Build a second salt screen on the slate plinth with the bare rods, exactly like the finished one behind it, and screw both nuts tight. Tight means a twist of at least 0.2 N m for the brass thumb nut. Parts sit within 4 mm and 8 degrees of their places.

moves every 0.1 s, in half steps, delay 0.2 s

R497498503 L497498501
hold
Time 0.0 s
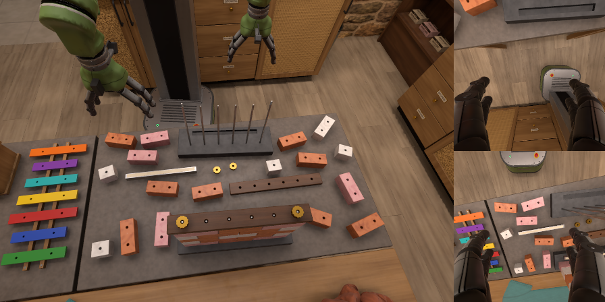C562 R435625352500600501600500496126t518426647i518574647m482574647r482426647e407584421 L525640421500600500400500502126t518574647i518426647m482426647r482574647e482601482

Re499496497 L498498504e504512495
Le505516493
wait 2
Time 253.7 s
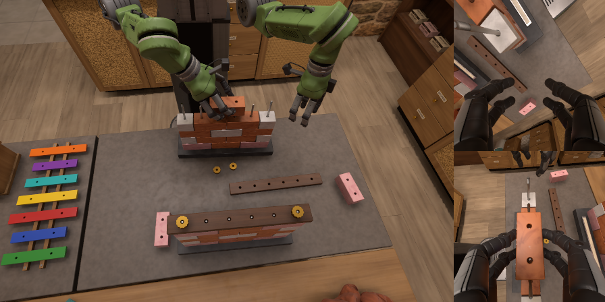C562 R503635361557582502505499400033t519476646i518525645m482525646r482476645e428603423 L561639361505599487557508582049t518533646i518468646m482468646r482532646e525605433

R499520502
R499512502
hold
hold
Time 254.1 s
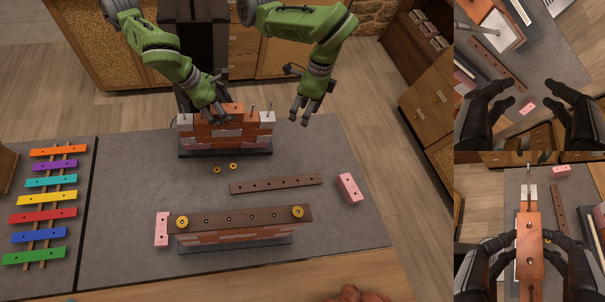C562 R503640362557582502505499400033t519476646i518525646m482525646r482476645e428605424 L561639361505599487557508582049t518533646i518468646m482468646r482532646e525605433

R500502504t500519493i500470488m500471488r500529489
R499502502500500500500t500507498i500489497m500489497r500510497
Rt500499500i500501500m500500501r500500501
Rt500499500i500501500m500501500r500499500
Rt500499500i500501500m500501500r500499500
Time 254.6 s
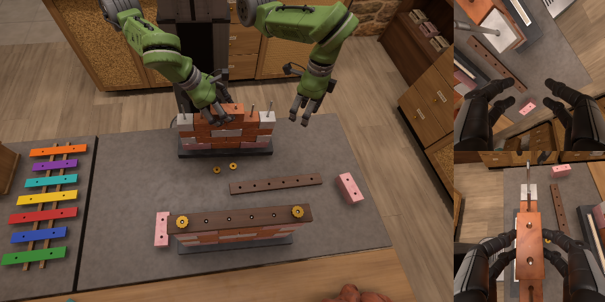C562 R503640362557582502505499400037t519474646i518527646m482526646r482474646e428605424 L561639361505599487557508582049t518533646i518468646m482468646r482532646e525605433

Rt500498500i500501500m500502500r500499500
Rt500496500i500504500m500504500r500496500
Rt500495500i500505500m500505500r500495500
hold
Rr500498501
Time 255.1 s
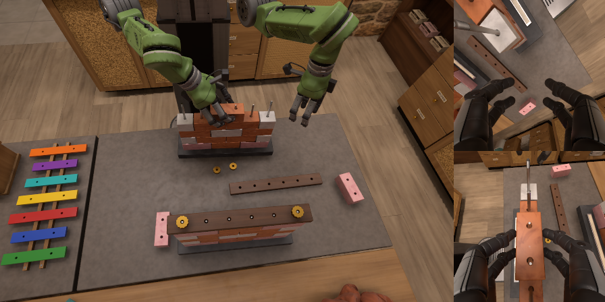C562 R503640362557582502505499400043t519471646i518530646m482530646r482471646e428605424 L561639361505599487557508582049t518533646i518468646m482468646r482532646e525605433

Rr500499501
Rt500500501i500500501
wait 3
R489484503 L526512480500510500500t500501500i500498500m500498500r500502500
R480466503 L555528457501520498500
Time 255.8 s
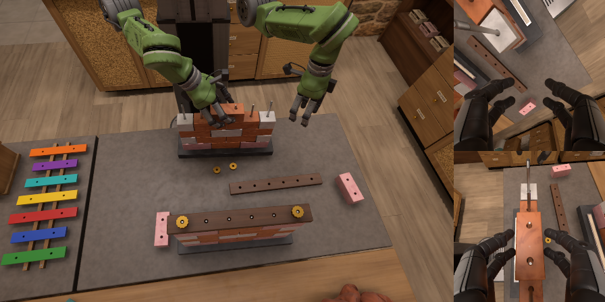C562 R503640362557582502505499400049t519468647i518533647m482533646r482468647e428605424 L561639361505599487557508582049t518533646i518468646m482468646r482532646e525605433

R479448500497498501500 L571540443501526498500
R485436499495494504500 L576546438499528497500
R501418503490488506500 L579548438496530495500
R510406503486484509500 L578550439494530494500
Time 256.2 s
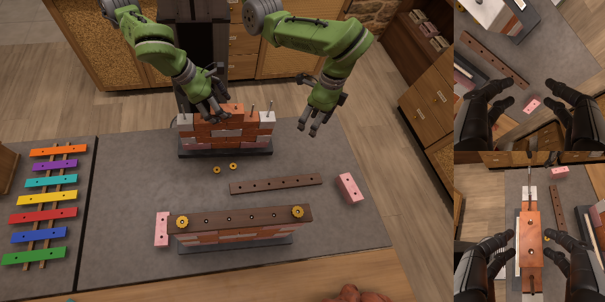C562 R499632362557582501506498400048t519468647i518532647m482533646r482468647e428602424 L573646351503599488569507572051t518533646i518466646m482466646r482534646e533608420

R486416488484480509500 L572552441495530493500
R455438469484478509500 L569554442493530492500
R430472453484480509500 L569554444490530488500
R415502448484480509500 L568550445489528487500
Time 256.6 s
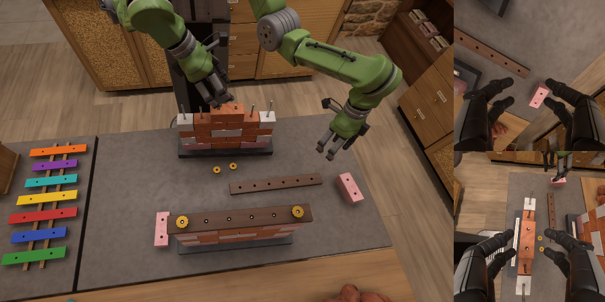C562 R498615360551586499518488402048t519468647i518532647m482533646r482468647e430594419 L589658337502599485583507555051t518533646i518466646m482466646r482534646e544608407

R410522448485478510500 L564548448489526487500
R411532450484478512500 L558546454489524487500
R414544457484480512500 L541542470490520488500
R416552462484480512500 L524534485493514492500
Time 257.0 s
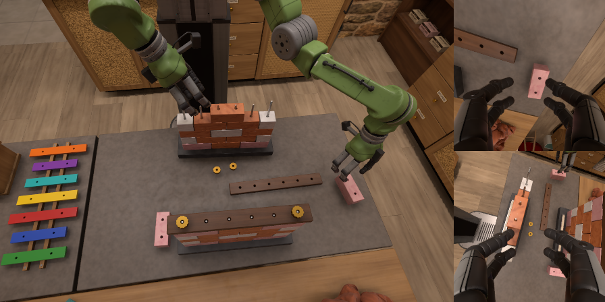C562 R480616348546589497534479408048t519468647i518532647m482533646r482468647e429594416 L603669325505597478593504536051t518533646i518466646m482466646r482534646e553606399

R418560472484478512500 L509518496
R420568485484478512500 L502504501497502496500
R429576501484480512500
R438582515484480512500
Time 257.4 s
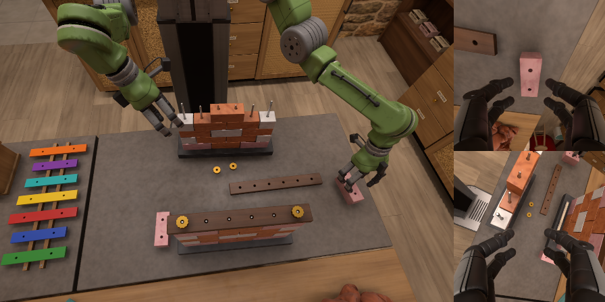C562 R463628341539592494550473418048t519468647i518532647m482533646r482468647e427600416 L608675321507596474596501528051t518533646i518466646m482466646r482534646e555606397

R446586525484478512500 L497498501
R454588532487480511500
R460590537491486509500
R464588542494492506500
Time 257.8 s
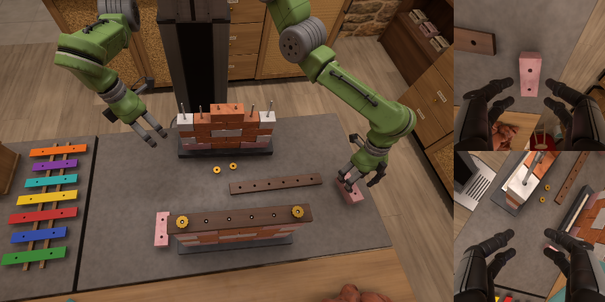C562 R450646344533594489565469430048t519468647i518532647m482533646r482468647e426609426 L608675322508596474596500528051t518533646i518466646m482466646r482534646e554606397

R469580540496496503500
R473566533
R482538520
R494514508
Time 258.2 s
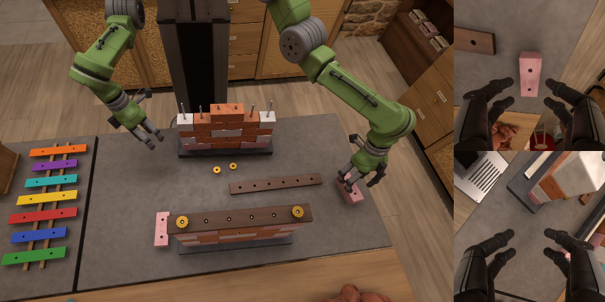C562 R443664352531594488570469435048t519468647i518532647m482533646r482468647e426613437 L608676322508596474596500528051t518533646i518466646m482466646r482534646e554606397

hold
hold
hold
hold
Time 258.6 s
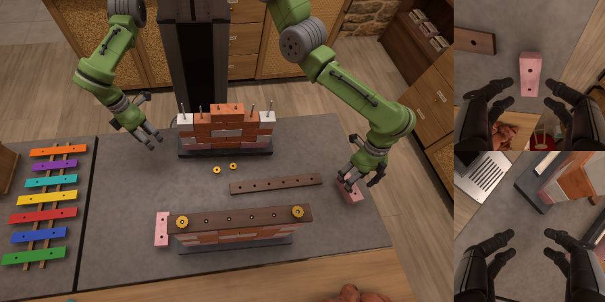C562 R442667353531594488570469435048t519468647i518532647m482533646r482468647e426614438 L608676321508596474596500528051t518533646i518466646m482466646r482534646e554606397

L496496503
hold
L497496501
hold
hold
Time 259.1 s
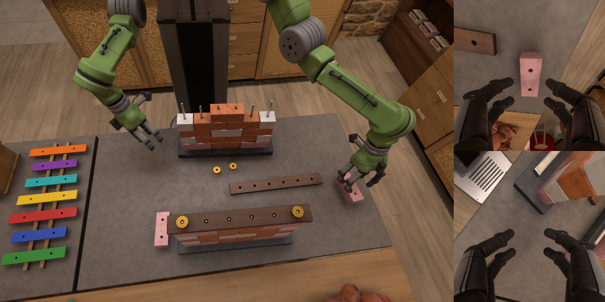C562 R442667353531594488570469435048t519468647i518532647m482533646r482468647e426614438 L608675321508596474596500528051t518533646i518466646m482466646r482534646e554606397

hold
L499510502
L499520502
L499526502
L501528503
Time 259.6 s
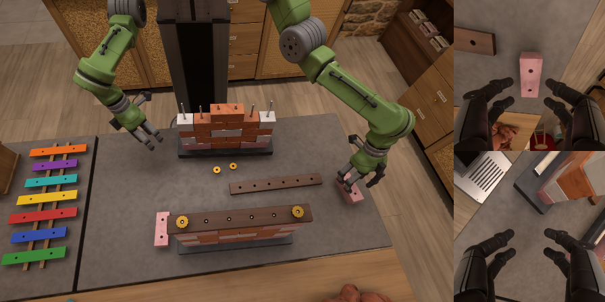C562 R442667353531594488570469435048t519468647i518532647m482533646r482468647e426614438 L608678321507596474596500528051t518533646i518466646m482466646r482534646e555606397

L501532503
L498532504
L497524501
L496516503
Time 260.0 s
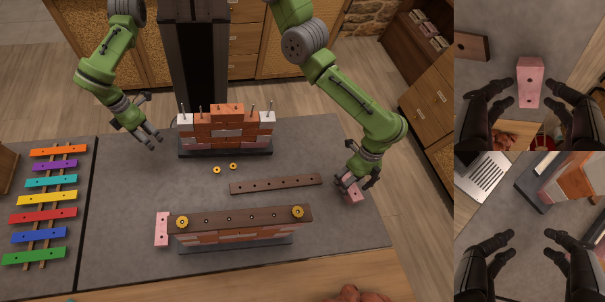C562 R442667353531594488570469435048t519468647i518532647m482533646r482468647e426614438 L608685322507596474596500528051t518533646i518466646m482466646r482534646e556606396

hold
hold
L499498502
L499498502
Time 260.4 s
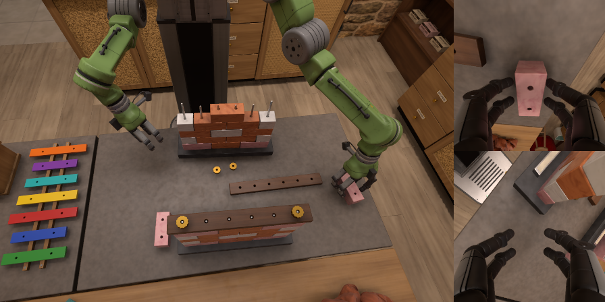C562 R442667353531594488570469435048t519468647i518532647m482533646r482468647e426614438 L608687322507596474596500528051t518533646i518466646m482466646r482534646e556606396

Lt500498500i500503500m500502500r500498500
Lt500492500i500508500m500508500r500492500
Lt500489500i500512500m500512500r500489500
Lt500493500i500507500m500508500r500492500
Lt500495499i500509498m500509498r500491498
Lt500484494i500524490m500523491r500477491
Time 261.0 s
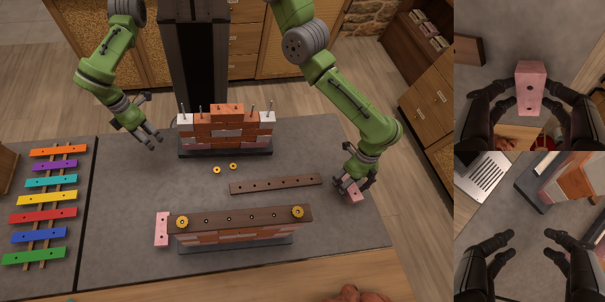C562 R442667353531594488570469435048t519468647i518532647m482533646r482468647e426614438 L608687322508596474596500528037t518526647i518473647m482473647r482527646e556606395

Lt500474488i500538481m500537482r500463482
Lt500473488i500538481m500538482r500462482
Lm500537482r500463482
L499488502
L498478504
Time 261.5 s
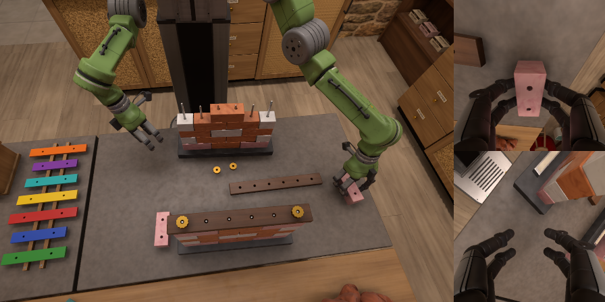C562 R442667353531594488570469435048t519468647i518532647m482533646r482468647e426614438 L608687322507596474596500528033t518525646i518475646m482475646r482525645e556606395

L499462502
L499452502
L499440502
L496440503
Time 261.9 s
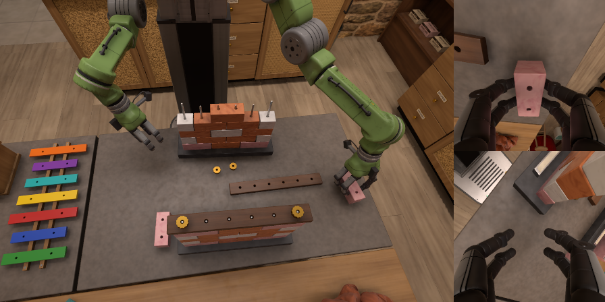C562 R442667353531594488570469435048t519468647i518532647m482533646r482468647e426614438 L608682322508596474596500528033t518524646i518475646m482475646r482525645e555606397

L496460503
L497484501
hold
hold
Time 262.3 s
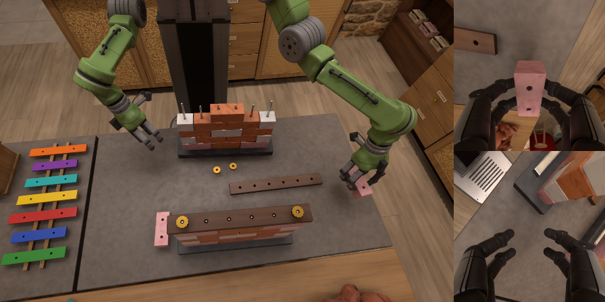C562 R442667353531594488570469435048t519468647i518532647m482533646r482468647e426614438 L608673322508596474596500528033t518524646i518475646m482475646r482525645e554606398

L468482501503512499500
L432468500505524498500
L412460499505532498500
L406460498505534498500
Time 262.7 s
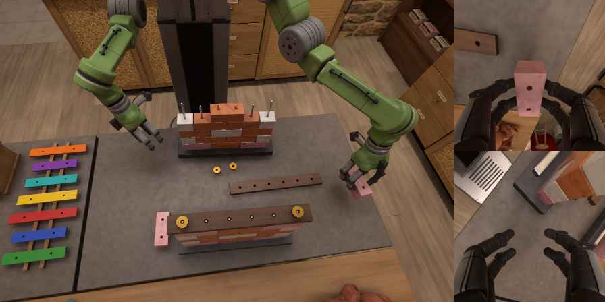C562 R442667353530594488570469435048t519468647i518532647m482533646r482468647e426614438 L604672322506596475597500522033t518524646i518475646m482475646r482525645e551607399

L407458496505534498500
L410460495506534501500
L409458497506534501500
L408458503504534500500
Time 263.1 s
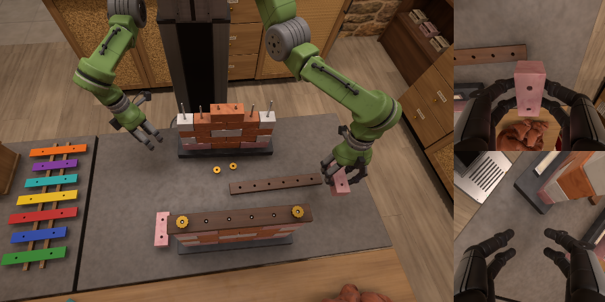C562 R442667353531594488570469435048t519468647i518532647m482533646r482468647e426614438 L585663321503597477600497498033t518524646i518475646m482475646r482525645e543608402

L407456505504536500500
L404456506505536503500
L405458508505536503500
L408460512504536502500
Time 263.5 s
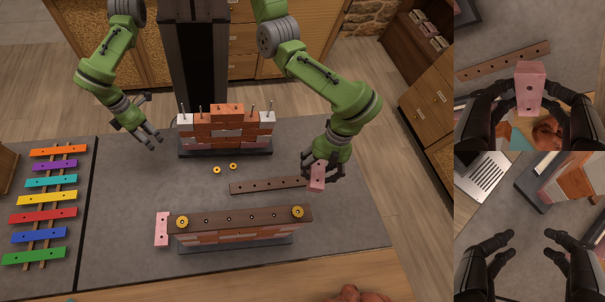C562 R442667353531594488570469435048t519468647i518532647m482533646r482468647e426614438 L565655321498598481596497473033t518524646i518475646m482475646r482525645e536608404

L408460519504536502500
L407458525503534504500
L412456530503534504500
L416456535503536504500
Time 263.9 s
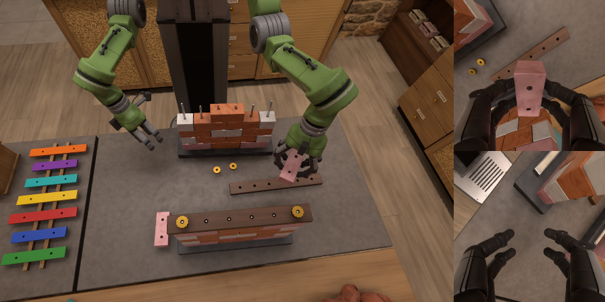C562 R442667353531594488570469435048t519468647i518532647m482533646r482468647e426614438 L545647324493599485586499449033t518524646i518475646m482475646r482524645e531607407

L419456541503536504500
L420456544502536505500
R499498502 L420456544500536504500
L419458545500536504500
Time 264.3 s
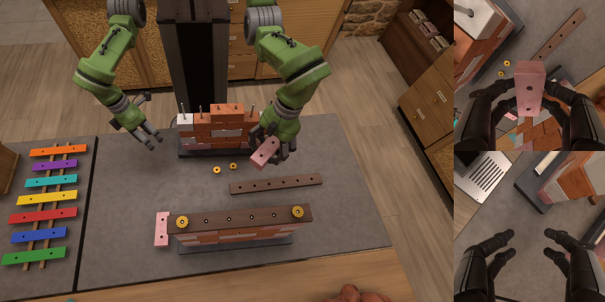C562 R442667353531594488570469435048t519468647i518532647m482533646r482468647e426614438 L527638332487598488571500429033t518524646i518475646m482475646r482525645e526604412

L419460545502536505500
Re501518498 L418462547502534505500e488452535
L420464548500534504500e490452536
L422464549499536506500e493474526
